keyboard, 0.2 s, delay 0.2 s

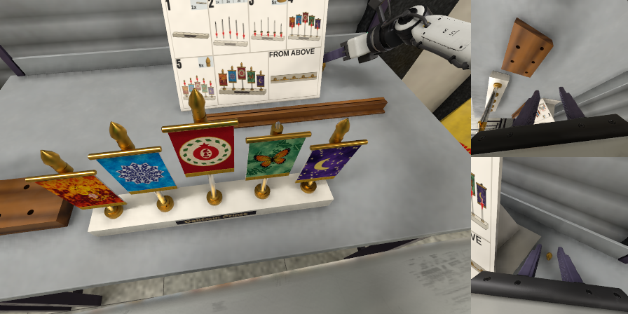R 295 402 677, -38 67 64, 86 1 51, 41. L -472 288 243, 45 74 50, -75 0 66, 51. Base. Head -10 55. Camera 450, 0 82 57, 100 0 0

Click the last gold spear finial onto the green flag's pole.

R> f5
